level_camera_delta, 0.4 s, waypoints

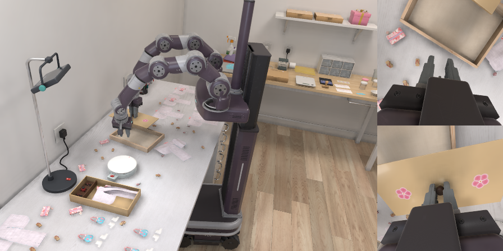R -263 895 1604, 1 100 0, -90 0 44, 17. L -274 882 1372, 4 93 37, 100 0 -10, 26. Base. Camera 986, 4 51 86, 100 -7 0

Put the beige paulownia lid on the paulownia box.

R488501435500478501491 L500500500 B500501500
